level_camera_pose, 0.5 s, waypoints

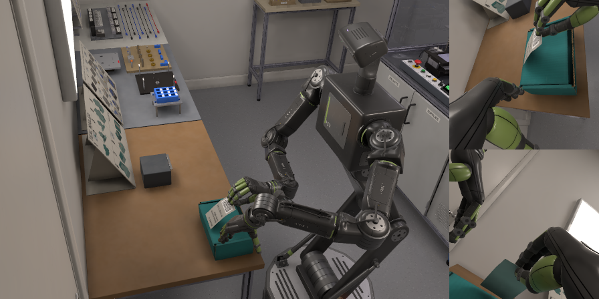R 72 1119 1199, -85 42 -32, -39 -91 -16, 0, tips 15 39 123, 20 50 124, 5 49 125, -12 50 121, -28 49 110. L 103 1130 1023, 13 99 -10, 77 -16 -61, 96, tips 15 12 123, 21 -104 125, 4 -106 125, -12 -107 122, -28 -104 102. Base. Camera 1278, 2 60 80, 100 -4 0
R518780550415542468461409484000t500500500i500500500m500500500r500500500l500500500 L526782506513599490577484439096t500500500i500500500m500500500r500500500l500500500 B500500500

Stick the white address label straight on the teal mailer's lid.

R521787551416542467461409483000t500510496i500494497m500495497r499501500l500501500 L526782506513599490578483440096i500499500m500501500
